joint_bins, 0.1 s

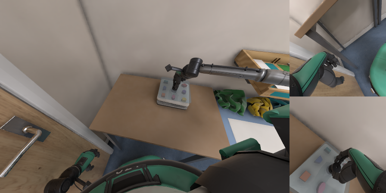R joints 83 78 -97 116 43 -63 78, 480 -350 920, 0 1 -100, 91 -42 -1, 29, tips 15 25 124, 24 67 125, 6 69 126, -10 42 58, -22 41 52. L joints -36 32 -7 108 34 -27 -20, 245 238 644, 0 1 -100, -88 47 1, 40, tips 15 -19 125, 21 -74 125, 4 -74 125, -12 -75 122, -27 -77 109. Torso joints 303. Base. Camera 105 -23 1352, 60 -19 -78, -28 -96 2

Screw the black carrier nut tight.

125 115 132 121 132 100 162 35 128 130 127 128 127 127 129 128 127 128 129 127 128 128 127 128 128 128 128 128 128 128 107 128 128 128 128 128 128 128 128 128 128 128 128 128 128 128 128 128 128 128
